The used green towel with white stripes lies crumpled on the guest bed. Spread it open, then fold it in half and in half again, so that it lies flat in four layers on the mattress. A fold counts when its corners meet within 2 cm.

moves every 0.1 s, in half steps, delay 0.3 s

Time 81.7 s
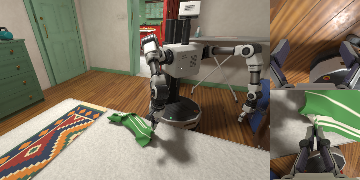C527 R523630400489599507416487552004e521530460 L708679465500600500406500466096e698553495

R478396477500480517500
R477400475500480517500
R475400473500480517500
R477400475500480517500
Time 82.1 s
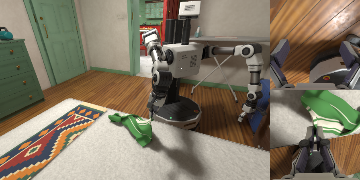C527 R519610395481598507412480542004e523524463 L708680465500600500406500466096e698553495

R475400476499480518500
R475400476499480518500
R474400475500480520500
R478406477500482517500
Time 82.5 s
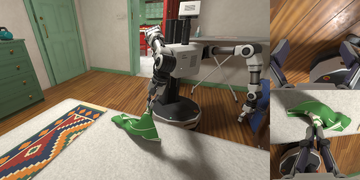C527 R515591390470595504410470530004e527520465 L708680465500600500406500466096e698553495

R487438485501488512500
R494472495
R498494501500498503500
hold
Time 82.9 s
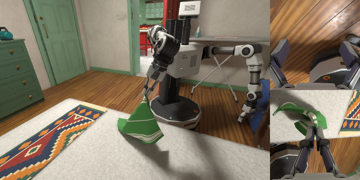C527 R510572384459591499410460519003e531519464 L708680465500600500406500466096e698553495

hold
hold
hold
hold
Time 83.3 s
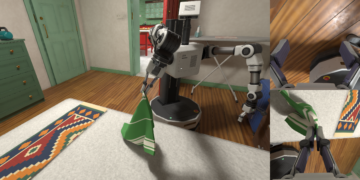C527 R509569383457590498411458517003e532519464 L708680465500600500406500466096e698553495

hold
hold
hold
hold
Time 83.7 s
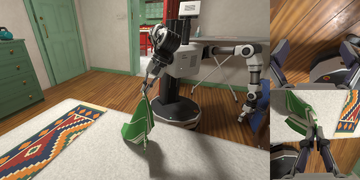C527 R509569383457590498411458517003e532519464 L708680465500600500406500466096e698553495

hold
hold
hold
hold
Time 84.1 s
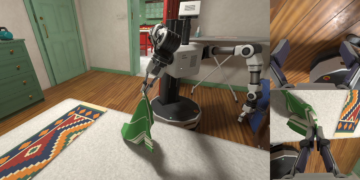C527 R509569383457590498411458517003e532519464 L708680465500600500406500466096e698553495

hold
hold
R530520487501494504500
R558542474500488507500
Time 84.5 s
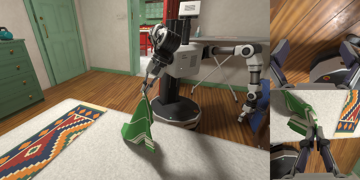C527 R509569383457590498411458517003e532519464 L708680465500600500406500466096e698553495

R576558471500484507500
R574560483499484506500
R567562500503490508500
R565566514506496511500
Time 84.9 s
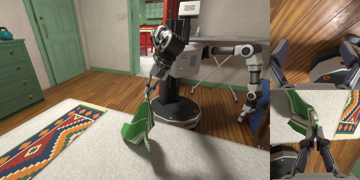C527 R514573381455589497411456513003e536521461 L708679466500600500406500466096e698553495

R562570526508500514500
R559572533508500514500
R556572538510500513500
R555574541508500511500
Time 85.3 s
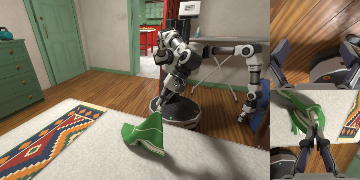C527 R527586379450587496413450507003e545523459 L708679465500600500406500466096e698552495

R552574544507502512500
R547574547504504512500
R541574549504504512500
R538576551503506510500
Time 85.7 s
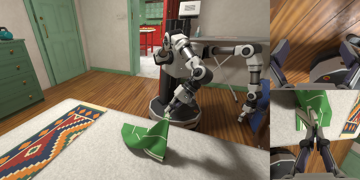C527 R539600386442581500419442504003e555526458 L708680465500600500406500466096e698552495

R535578554501506512500
R533578555501506512500
R528572554503506510500
R524568552502508509500
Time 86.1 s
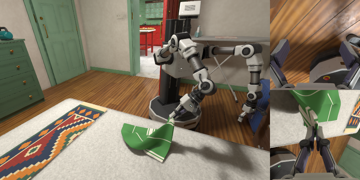C527 R547616395435576504424435505003e565530457 L708680465500600500406500466096e698552495

R516564548501506504500
R512560546501506502500
R509556546
R506550542502504499500
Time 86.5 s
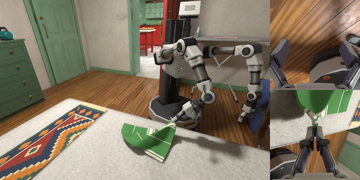C527 R553630405430571507429429507003e573536455 L708680465500600500406500466096e698552495

R503532528
R501514512
R500500503500502500500
R498498501500502500500
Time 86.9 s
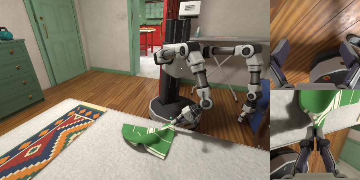C527 R555642414429570510430429509003e577541455 L708680465500600500406500466096e698552495

hold
R500498503500500500540
R500496503500500500540
R501496502500500500537
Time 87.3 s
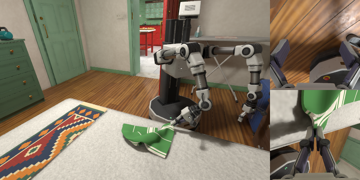C527 R555644415430570511430429509003e577542454 L708680465500600500406500466096e698552495

hold
hold
R498498501
hold
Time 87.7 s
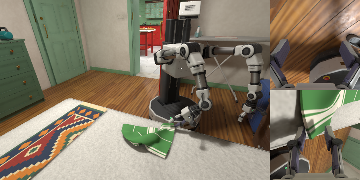C527 R555644415430571511430429509045e577542454 L708680465500600500406500466096e698552495

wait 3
R516466498
R530438497
R532424496499498498500
R518440497500496497503
R499460496503488488500
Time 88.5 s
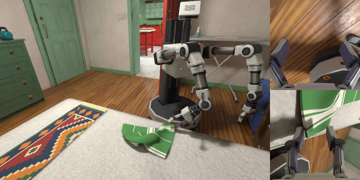C527 R555642415430570511430429509045e577541455 L708680465500600500406500466096e698553495

R483476497506480481500
R472486499507472475500
R466492501507470475503
R463496500507472475500
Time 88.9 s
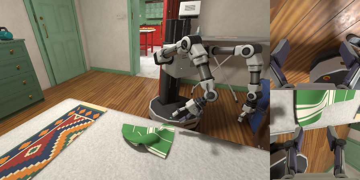C527 R560630414432573509428431506048e579532459 L708680465500600500406500466096e698553495

R461498501507472475500
R461498501507472475500
R461498501507470475504
R461498501507472475500
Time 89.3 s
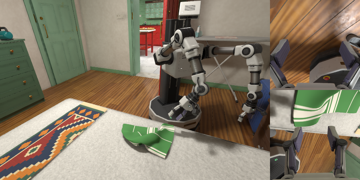C527 R554629413444583500418444489051e567523461 L708680466500600500406500466096e698553495

R461498501507472475500
R458500501507472475500
R458502501507470475503
R456506500507472475500
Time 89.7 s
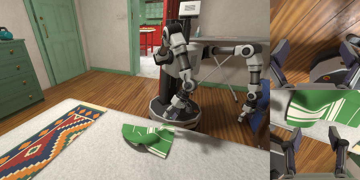C527 R546629413459591495414460469055e550518463 L708680465500600500406500466096e698553495

R451512501507472475500
R442526498507472475500
R436536498506474478500
R454528499503482488500
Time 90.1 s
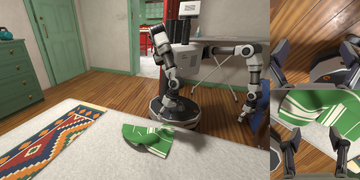C527 R538630413477597494416477451058e529518465 L708680465500600500406500466096e698553495

R481510501
hold
hold
R500498503500500500500
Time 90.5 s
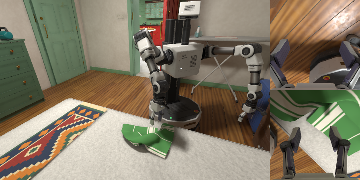C527 R527636412493600495423492437058e510526468 L708679465500600500406500466096e698553495

hold
L501498502
hold
R500508500500498500500
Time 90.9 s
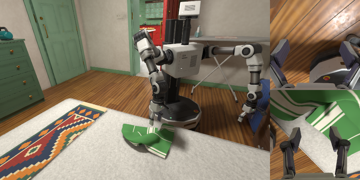C527 R527636412492600495424491436058e510526468 L708680465500600500406500466096e698553495

R499528498500494500500
R499546496500492500500
R499552496500490500500
R500548497498492501500
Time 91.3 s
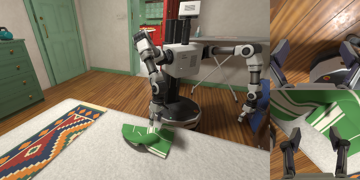C527 R526637412493600495424491435058e510526468 L708679466500600500406500466096e698553495

R500542500
R501530502
R500516503
R498510501
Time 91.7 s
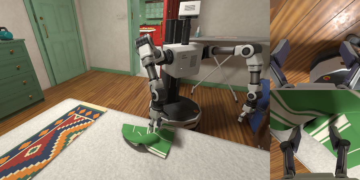C527 R526647411493600495428491431058e513532463 L708680465500600500406500466096e698553495

hold
hold
R491506494498500501490
R485504486498500501490
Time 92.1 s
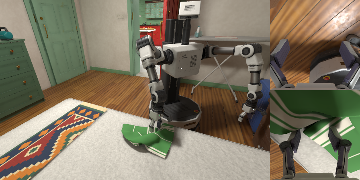C527 R527649412494600495428492431059e514534461 L708679466500600500406500466096e698553495

R479504481498500501490
R477504479500500503490
R479504481498502504490
R481504484498502504490
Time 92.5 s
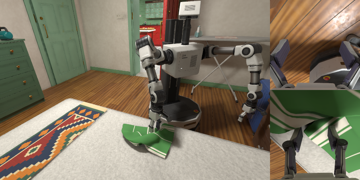C527 R525648410494600495428493431049e513534462 L708680466500600500406500466096e698553495

R484506489497500502490
R491506494498500501490
R496506498498500501490
R498506501500500503490
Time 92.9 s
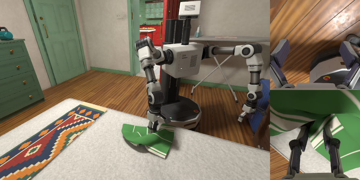C527 R522648407494600495428492431029e512535461 L708680466500600500406500466096e698553495

R500506503501500502490
R501506504500502500493
R501506504500502500495
hold
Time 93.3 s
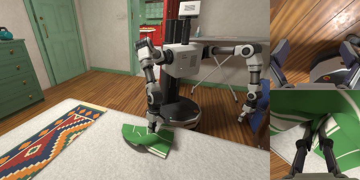C527 R521648406493600494429491431011e512536461 L708679465500600500406500466096e698553495

R501506504502500499500
hold
R501506504502500499490
hold
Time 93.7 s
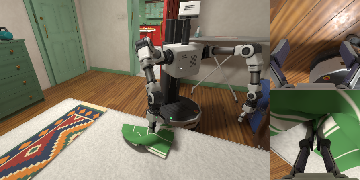C527 R521648406492600494428490431005e512535461 L708679466500600500406500466096e698553495

hold
R489468516506494501500
R476430525512488503500
R468400531516484505500
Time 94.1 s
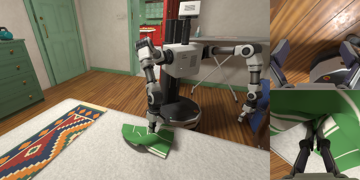C527 R521648406492600494428491431004e513536461 L708679466500600500406500466096e698553495

R467394532520484507500
R464396532527484510500
R461400531533484511500
R454408532533482508500
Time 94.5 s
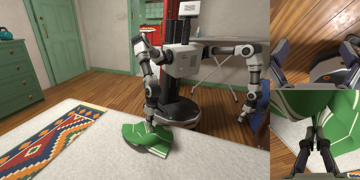C527 R516635410491600501434494425004e507531467 L708679466500600500406500466096e698553495

R444414532531480505500
R432422533528478497500
R423428534527476493500
R419438535526474488500
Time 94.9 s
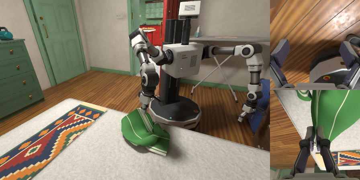C527 R508617415485597518443506418004e504525473 L708680465500600500406500466096e698553495

R419448535526474488500
R426468537523474488500
R434486539522472486500
R445512540523472483500
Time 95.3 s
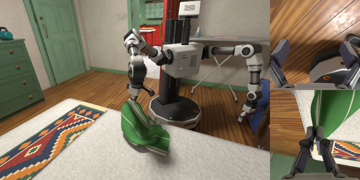C527 R493604421487594531457523412004e496526478 L708679466500600500406500466096e698553495

R452532543523472481500
R462552546522474479500
R469560545518474477500
R474566546517476475500
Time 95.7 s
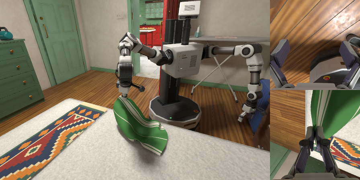C527 R481604428490590543477540411004e489531481 L708679466500600500406500466096e698553495

R478566541514476475500
R483568540511480472500
R486568538506482468500
R491566534501488464500
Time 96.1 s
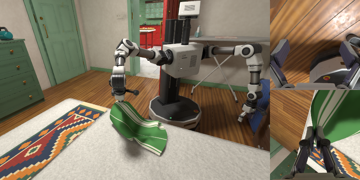C527 R474616436496585552499552415004e483540482 L708679466500600500406500466096e698553495

R494562532497490462500
R496558528493490463500
R497554527488490464500
R499550526484492465500
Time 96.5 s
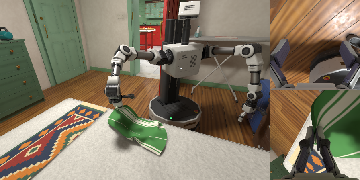C527 R472630443509582556520553418004e478549483 L708679466500600500406500466096e698553495

R501544522482494469500
R501526514487496480500
R500510507493496490500
hold
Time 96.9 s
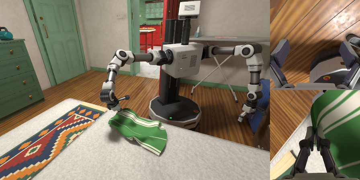C527 R471641448526582551536540416004e472558487 L708679465500600500406500466096e698553495

hold
hold
hold
hold
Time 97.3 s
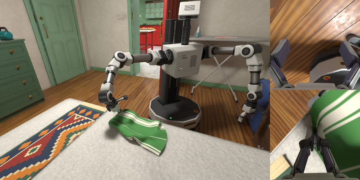C527 R471643448531582548541534415004e470562491 L708680466500600500406500466096e698553495

R501496504
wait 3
R503460488507504512500
R507422470512510523500
R511394454510512530500
R511394454503510528500
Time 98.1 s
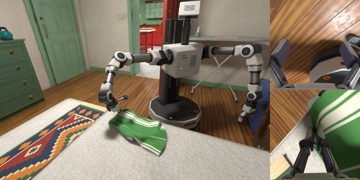C527 R471643448531582548540534415004e470562491 L708679466500600500406500466096e698553495

R506398454496510525500
R503400450492512523500
R501404447485514521500
R498404444481516519500
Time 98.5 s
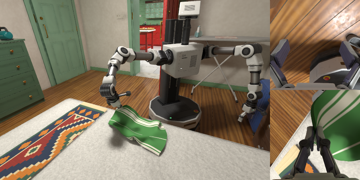C527 R472627441520584550528544415004e476551485 L708680465500600500406500466096e698553495

R494406442476516515500
R492408439474516512500
R489414438470516510500
R487424442468516507500
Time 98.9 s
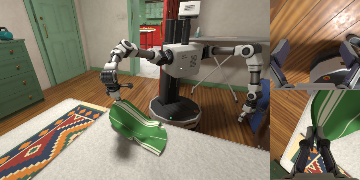C527 R472608430511590541514540409004e481540483 L708680465500600500406500466096e698553495

R484432445465516506500
R482440446463514507500
R477446445463514510500
R473452443463514510500
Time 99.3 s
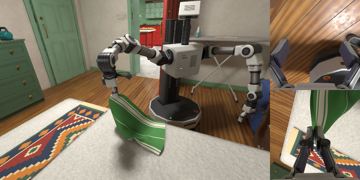C527 R470592417509597523502523403004e487533481 L708680465500600500406500466096e698553495

R467454442464514512500
R466460443465514513500
R475474463476510511500
R489488486
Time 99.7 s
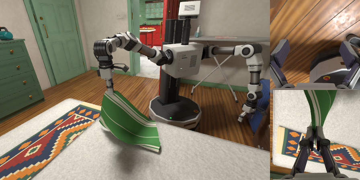C527 R466581406505600499492499400004e488530482 L708679466500600500406500466096e698553495

hold
hold
hold
hold
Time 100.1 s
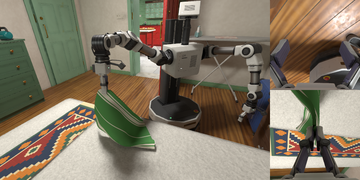C527 R461576398498598483486483403004e489529482 L708680465500600500406500466096e698553495

hold
R504500502
hold
hold
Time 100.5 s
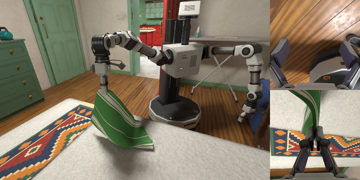C527 R461576398498598483486482403004e489529482 L708679465500600500406500466096e698553495

hold
hold
hold
hold
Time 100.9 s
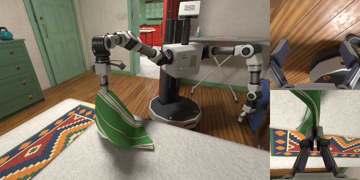C527 R461576398498598483486482403004e489529482 L708680465500600500406500466096e698553495

hold
hold
hold
hold
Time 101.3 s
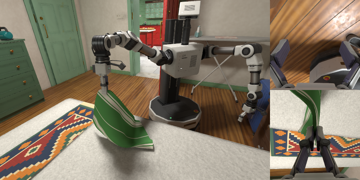C527 R461576398498598483486482403004e489529482 L708679466500600500406500466096e698553495

hold
hold
hold
R505506521512502509500
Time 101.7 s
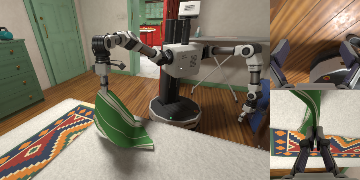C527 R461576398498598483486482403004e489529482 L708679466500600500406500466096e698553495

R511514539525502517500
R518518551534502519500
R520518555537502517500
R522524563540504513500
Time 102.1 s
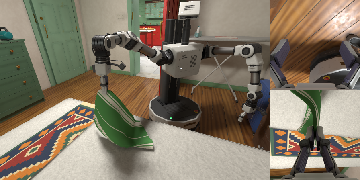C527 R462577399496599485486484402004e489529482 L708679465500600500406500466096e698553495

R523530572540506507500
R525534578541506505500
R525538581541504505500
R525544581539502509500
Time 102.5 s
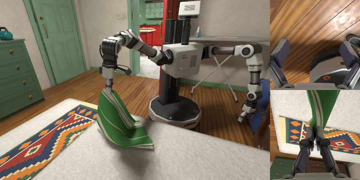C527 R465581409484598508485505401004e491527482 L708680465500600500406500466096e698553495

R525550584537500513500
R521556582536498515500
R515562578536496515500
R511572569533492508500
